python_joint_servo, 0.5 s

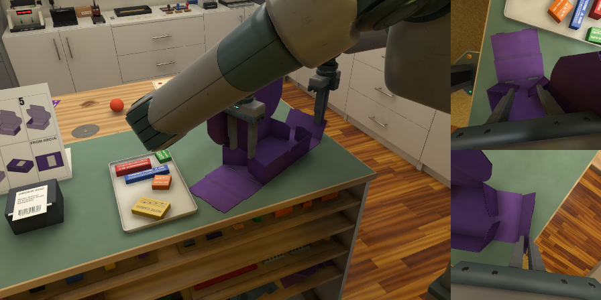R joints 51 41 -77 100 -120 79 -137, 562 -227 65, -1 4 -100, 24 -97 -4, 11. L joints 47 29 -72 104 -128 92 -9, 539 119 82, 1 0 -100, 97 24 1, 61. Torso joints 932. Base. Camera -184 626 662, 71 -44 -55, -54 -84 -3
right.servo_j([0.891, 0.724, -1.345, 1.737, -2.086, 1.381, -2.389])
right.gripper.move(0.011)
left.servo_j([0.827, 0.509, -1.265, 1.808, -2.235, 1.612, -0.154])
left.gripper.move(0.061)
torso.move(0.932)
base.move(0.000, 0.000, 0.000)

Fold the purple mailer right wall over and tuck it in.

right.servo_j([0.884, 0.688, -1.373, 1.717, -2.140, 1.388, -2.362])
right.gripper.move(0.010)
left.servo_j([0.821, 0.504, -1.268, 1.788, -2.225, 1.601, -0.170])
left.gripper.move(0.060)
torso.move(0.931)
